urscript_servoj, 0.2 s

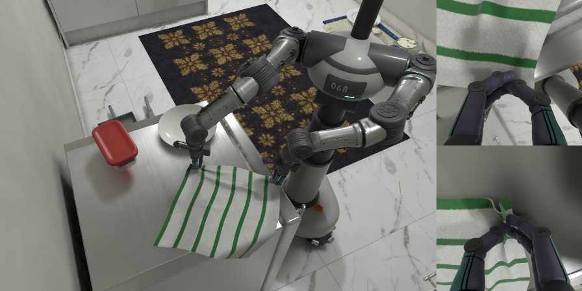R joints 106 5 -41 60 45 -59 126, 411 -351 16, -1 0 -100, -99 -16 0, 0, tips 0 -4 96, 8 2 97, -8 1 97. L joints 91 -11 74 58 97 61 -98, 386 -116 26, 14 -24 -96, -96 -26 -7, 0, tips 0 -3 92, 8 2 94, -8 0 94. Torso joints 305. Camera 934 -80 860, -58 -22 -79, -36 93 0
servoj([1.8513, 0.0919, -0.7089, 1.0554, 0.7867, -1.0338, 2.1908]) # right
rq_move(255) # right
set_thumb([0.000, -0.004, 0.096]) # right
set_index([0.008, 0.002, 0.097]) # right
set_middle([-0.008, 0.001, 0.097]) # right
servoj([1.5861, -0.1887, 1.2999, 1.0061, 1.6903, 1.0714, -1.7025]) # left
rq_move(255) # left
set_thumb([0.000, -0.003, 0.092]) # left
set_index([0.008, 0.002, 0.094]) # left
set_middle([-0.008, 0.000, 0.094]) # left
set_torso([0.305])

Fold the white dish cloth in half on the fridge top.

servoj([1.8442, 0.0943, -0.7074, 1.0498, 0.7873, -1.0329, 2.1924]) # right
set_thumb([0.000, 0.011, 0.087]) # right
set_index([0.008, -0.009, 0.091]) # right
set_middle([-0.008, -0.010, 0.091]) # right
servoj([1.5876, -0.1911, 1.3156, 0.9872, 1.7008, 1.0763, -1.7488]) # left
rq_move(187) # left
set_thumb([0.000, 0.017, 0.096]) # left
set_index([0.008, -0.016, 0.097]) # left
set_middle([-0.008, -0.017, 0.097]) # left
